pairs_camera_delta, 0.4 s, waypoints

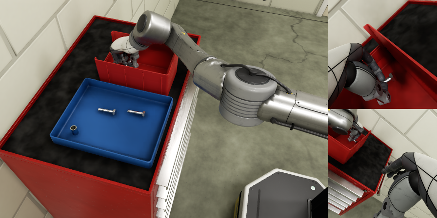R 252 -356 888, -2 62 79, -96 -23 15, 104, tips 9 -10 133, 25 112 135, 7 113 135, -11 113 131. L -127 -149 985, -3 62 79, 90 36 -25, 0, tips 18 -41 122, 19 -61 124, 7 -49 68, -11 -47 60. Camera 724, 2 -62 -79

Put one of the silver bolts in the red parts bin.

R: position x=+0 y=+0 z=+0 rotation rx=+0.0 ry=+0.0 rz=+0.0 | L: position x=+1 y=+1 z=+1 rotation rx=-0.2 ry=+0.5 rz=-0.3 thumb thumb_x=+0 thumb_y=-5 thumb_z=-1 index index_x=+1 index_y=+6 index_z=-3 middle middle_x=+0 middle_y=+0 middle_z=+0 ring ring_x=+0 ring_y=+0 ring_z=+0
